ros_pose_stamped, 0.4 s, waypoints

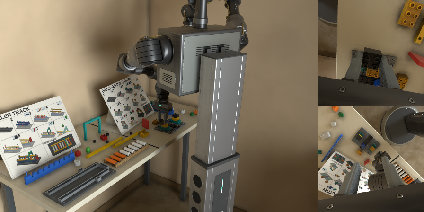R 370 -200 511, 0 0 -100, -98 22 0, 41. L 379 -36 88, 0 0 -100, 94 33 0, 30. Base. Camera -1046 968 855, 77 -53 -36, -56 -83 2
right_pose: {position: {x: 0.3699, y: -0.1996, z: 0.5109}, orientation: {x: -0.626, y: 0.780, z: 0.000, w: 0.000}}
right_gripper: {position: 0.0412}
left_pose: {position: {x: 0.3794, y: -0.0363, z: 0.0884}, orientation: {x: 0.580, y: 0.815, z: 0.000, w: 0.000}}
left_gripper: {position: 0.0305}
base: {forward: 0.0000, left: 0.0000, turn_left: 0.000}

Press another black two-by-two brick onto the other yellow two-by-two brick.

right_pose: {position: {x: 0.3700, y: -0.1997, z: 0.5107}, orientation: {x: -0.626, y: 0.780, z: 0.001, w: 0.000}}
left_pose: {position: {x: 0.4148, y: -0.0829, z: 0.0796}, orientation: {x: 0.559, y: 0.829, z: 0.001, w: 0.000}}
left_gripper: {position: 0.0000}
